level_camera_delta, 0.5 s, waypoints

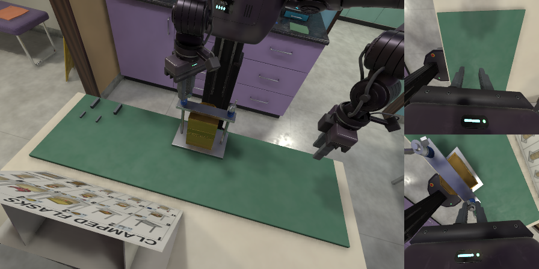R 1 399 469, 0 100 -1, -73 0 -69, 17. L 382 443 336, 0 100 0, -35 0 -94, 34. Base. Camera 1466, 10 77 63, 99 -12 0

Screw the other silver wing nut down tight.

R501501503501613499489 L499500500500500500500 B500500500
